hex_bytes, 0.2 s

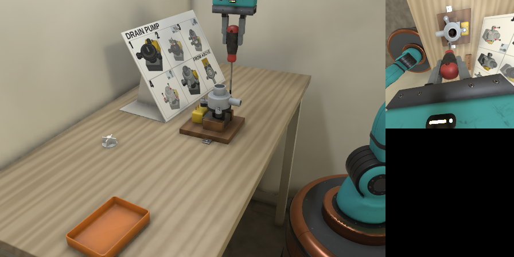R 110 263 1005, 0 100 0, -94 0 34, 32. Camera 526, 0 48 88, 100 0 0

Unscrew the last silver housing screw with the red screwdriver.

7F57FF81D8057FBC65CD1
